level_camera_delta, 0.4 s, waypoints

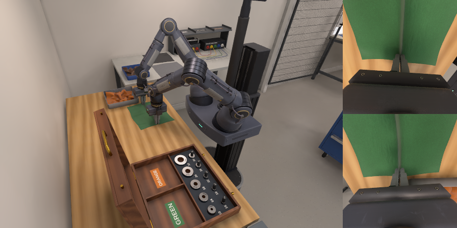R -176 759 1138, -1 100 0, -89 0 -46, 2. L -71 759 936, -1 100 -1, 89 1 46, 2. Base. Camera 772, 1 60 80, 100 -2 0

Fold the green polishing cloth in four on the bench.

R500501500500500500498 L500501500500500500498 B500500500
